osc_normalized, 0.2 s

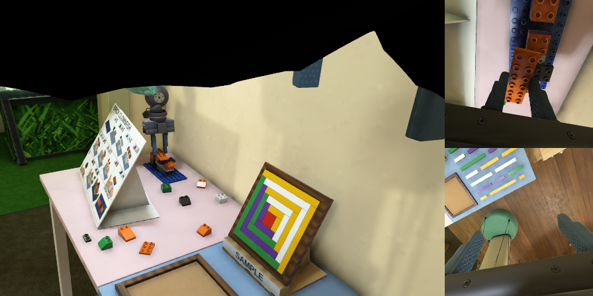R 599 -433 618, 0 0 -100, 0 -100 0, 110. L 708 689 100, 2 -16 -99, 99 12 0, 31. Base. Camera 423 -633 672, 35 86 -38, 93 -35 6

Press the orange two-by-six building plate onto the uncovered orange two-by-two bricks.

[-0.001, 0.003, 0.001, 0.000, 0.000, 0.000, -1.00, 0.029, 0.239, -0.029, -0.003, 0.004, 0.121, 0.62, 0.000, 0.000, 0.000]
